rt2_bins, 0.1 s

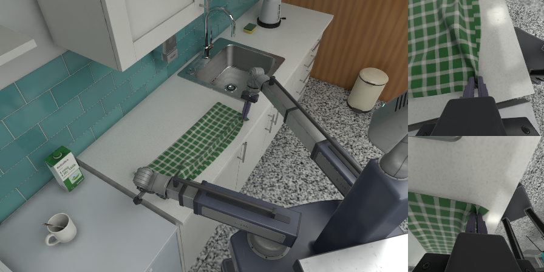R 742 24 17, -27 26 -93, -69 -72 0, 2. L 361 489 16, 21 -29 -93, -82 -58 -1, 7. Camera -328 482 1123, 66 -15 -74, -22 -98 0

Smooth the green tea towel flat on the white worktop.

0 128 128 129 134 126 126 255 129 129 129 125 125 128 235
